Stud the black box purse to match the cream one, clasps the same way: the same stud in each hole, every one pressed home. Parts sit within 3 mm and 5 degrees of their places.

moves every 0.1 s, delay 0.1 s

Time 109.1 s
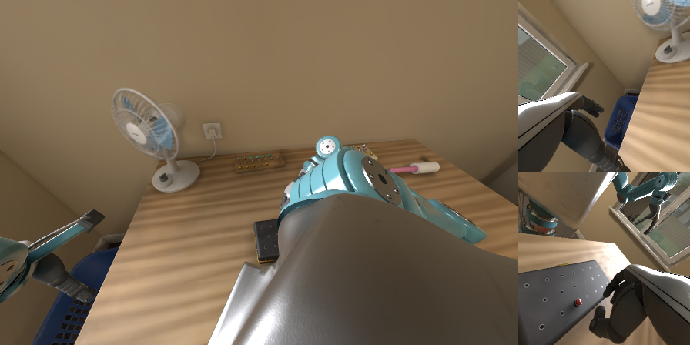C542 R527616335495600497412494452009t518529606i518565607m506543574e589578295 L416583272500600500593500463096t515512623i521394624m504394625e415564200 E432542

R478496543500519500500
R478498542501519500500
R478500543501519500500
R477501544501519500500
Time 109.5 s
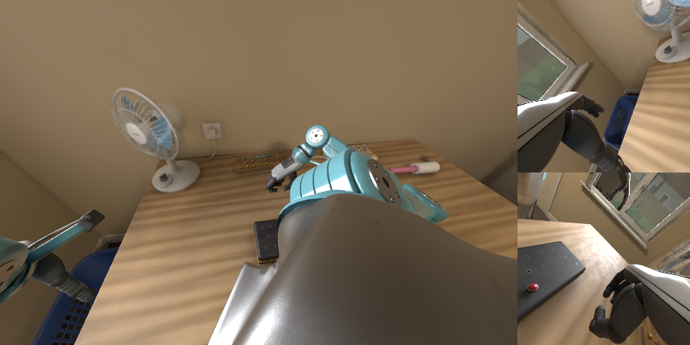C542 R517614353495600498403495478009t518529606i518565607m506543574e584580307 L416583272500600500593500463096t515512623i521394624m504394625e415564200 E432542

R478502545501519500500
R478501544501519500500
R477499544501519500500
R476499544501519500500
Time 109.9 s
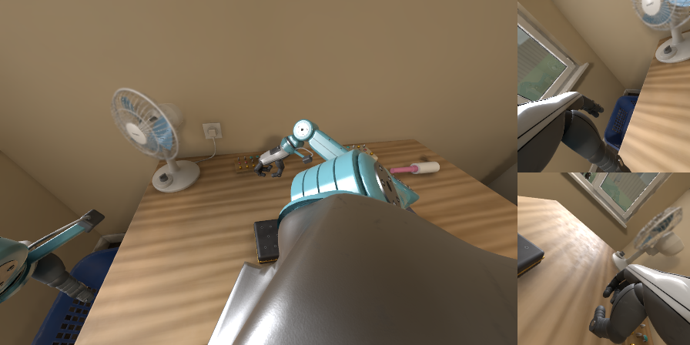C542 R508614372495600499400495505009t518529606i518565607m506543574e577580319 L416583272500600500593500463096t515512623i521394624m504394625e415564200 E432542

R477501544501520500500
R477506543501520500500
R477514542502519500500
R477521539502519500500
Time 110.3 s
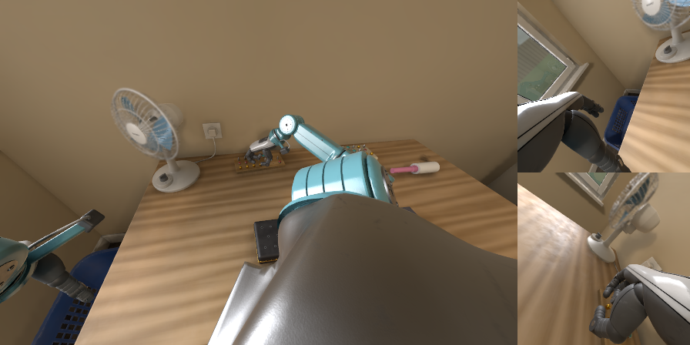C542 R498615390495600501406495533009t518529606i518565607m506543574e568578330 L416583272500600500593500463096t515512623i521394624m504394625e415564200 E432542

R479525534501519500500
R483526528501519500500
R489525523501519500500
R493522517501517500500
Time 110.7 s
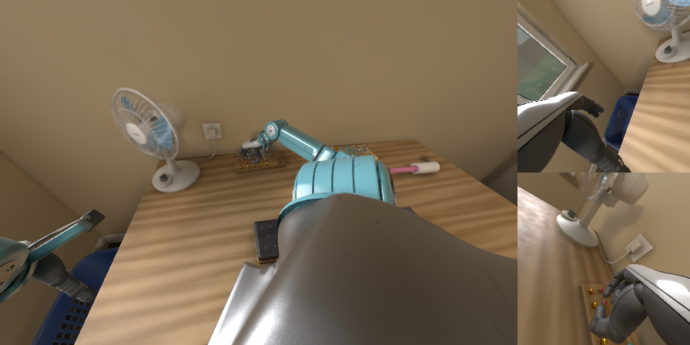C542 R489624405495600502418495557009t518529606i518565607m506543574e559578337 L416583272500600500593500463096t515512623i521394624m504394625e415564200 E432542

R495518511501513500500
R497512506501508500500
R498506503501504500500
hold
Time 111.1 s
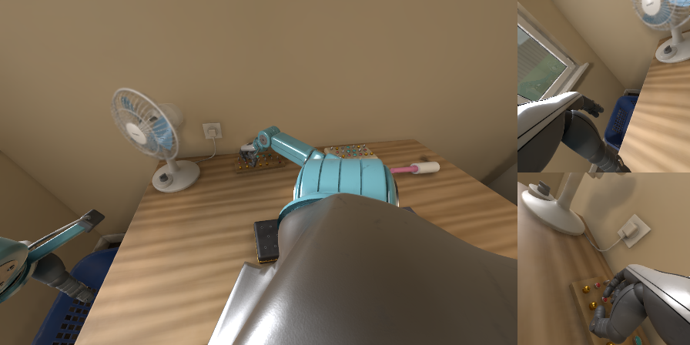C542 R487631411496600504431494572009t518529606i518565607m506543574e554581338 L416583272500600500593500463096t515512623i521394624m504394625e415564200 E432542

R500500500
hold
hold
hold
R499506498
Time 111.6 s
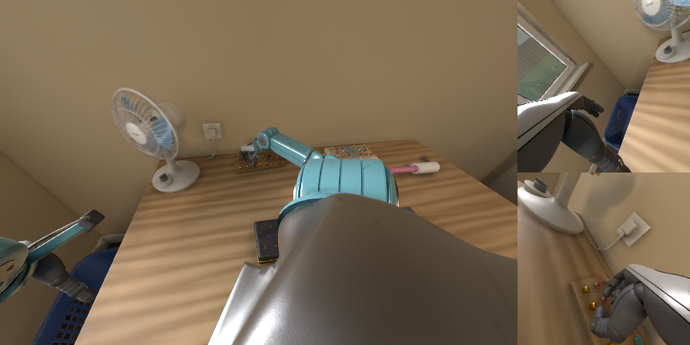C542 R487632411496600505432494573009t518529606i518565607m506543574e553581338 L416583272500600500593500463096t515512623i521394624m504394625e415564200 E432542

R498512496
R498513497
R500510499
R500507500
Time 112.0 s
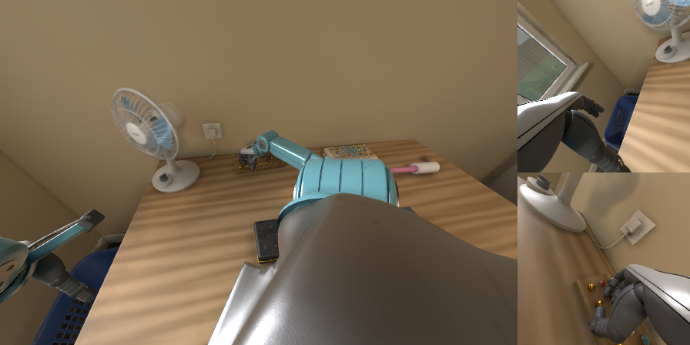C542 R486635410496600504432494573009t518529606i518565607m506543574e553583337 L416583272500600500593500463096t515512623i521394624m504394625e415564200 E432542

R500505500
R500503500
hold
hold
Rt500504501i500495501
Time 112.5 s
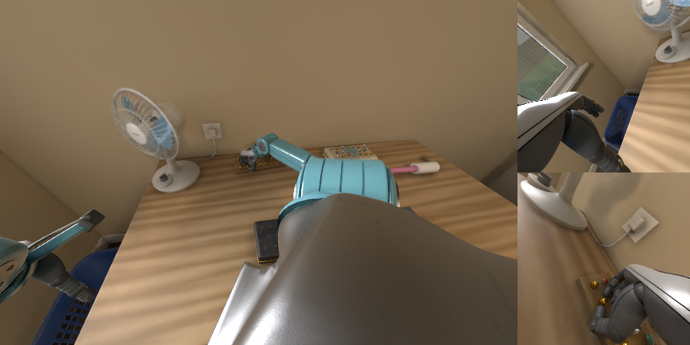C542 R486637410496600505432494573009t518530606i518565607m506543574e552584337 L416583272500600500593500463096t515512623i521394624m504394625e415564200 E432542

Ri500495500
Rt500504501i500495500
Ri501495500
R500498501t500501500i500499500
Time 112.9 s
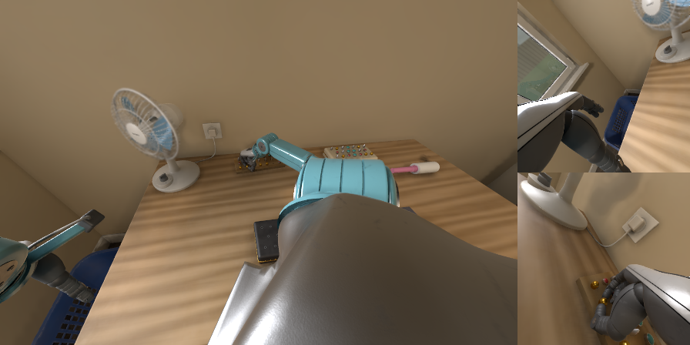C542 R486637410496600505432494573003t518533606i518560608m506543574e552584337 L416583272500600500593500463096t515512623i521394624m504394625e415564200 E432542

R500491500t500499499i500498498
R500480499500498500500t500501498i500497497m500500498
R501471498500493500500t500503497i501495497m500500497
R504464493500488500500m500500497
